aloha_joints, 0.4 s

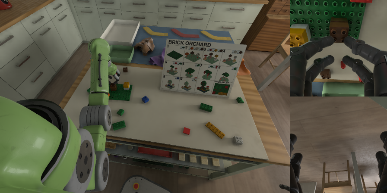R joints 52 -14 40 92 122 136 67, 306 -527 824, 3 -21 -98, 99 12 0, 126, tips 18 -74 147, 18 74 147, -18 74 147, -18 -74 147. L joints 28 4 71 42 51 -133 -50, 546 440 943, 20 7 -98, -32 95 0, 14, tips 19 15 146, 18 -15 146, -18 -15 147, -18 15 147. Torso joints 673. Base. Head 24 52. Camera 102 30 1513, 56 25 -79, 40 -92 0
[0.496, 0.075, 1.235, 0.734, 0.888, -2.320, -0.871, 0.11, 0.019, 0.015, 0.146, 0.018, -0.015, 0.146, -0.018, -0.015, 0.147, -0.018, 0.015, 0.147, 0.908, -0.242, 0.696, 1.598, 2.137, 2.382, 1.172, 1.00, 0.018, -0.074, 0.147, 0.018, 0.074, 0.147, -0.018, 0.074, 0.147, -0.018, -0.074, 0.147, 0.673, 0.000, 0.000, 0.000, 0.411, 0.909]

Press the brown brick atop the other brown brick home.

[0.496, 0.075, 1.235, 0.734, 0.887, -2.319, -0.871, 0.01, 0.019, 0.009, 0.146, 0.018, -0.007, 0.147, -0.018, -0.007, 0.147, -0.018, 0.007, 0.147, 0.908, -0.242, 0.696, 1.598, 2.137, 2.382, 1.172, 1.00, 0.018, -0.074, 0.147, 0.018, 0.074, 0.147, -0.018, 0.074, 0.147, -0.018, -0.074, 0.147, 0.673, 0.000, 0.000, 0.000, 0.413, 0.909]
